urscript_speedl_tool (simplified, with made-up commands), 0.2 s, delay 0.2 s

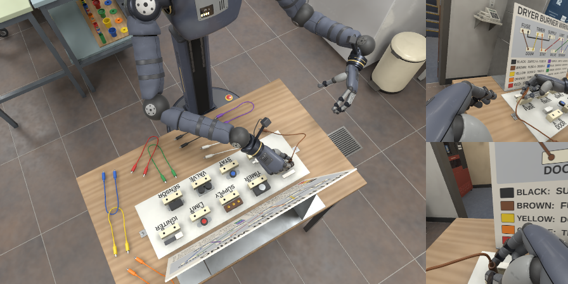R 232 1081 477, 67 70 26, 43 -8 -90, 0, tips 16 36 124, 16 57 125, 7 45 63, -11 43 56, -22 42 51. L 380 991 691, -76 59 -27, -27 9 96, 96, tips 15 12 123, 21 -106 124, 4 -106 125, -13 -107 122, -28 -104 102. Camera 1131, -4 89 46, 100 4 0

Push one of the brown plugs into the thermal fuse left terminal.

right: speedl(in_tool([0.000, 0.000, 0.000, 0.00, 0.00, 0.00]), a=5)
right: rq_move(254)
right: set_thumb([0.000, 0.000, 0.000])
right: set_index([0.000, 0.000, 0.000])
right: set_middle([0.000, 0.000, 0.000])
right: set_ring([0.000, 0.000, 0.000])
right: set_little([0.000, 0.000, 0.000])
left: speedl(in_tool([0.000, 0.000, 0.000, 0.00, 0.00, 0.00]), a=5)
left: rq_move(0)
left: set_thumb([0.000, 0.000, 0.000])
left: set_index([0.000, 0.000, 0.000])
left: set_middle([0.000, 0.000, 0.000])
left: set_ring([0.000, 0.000, 0.000])
left: set_little([0.000, 0.000, 0.000])
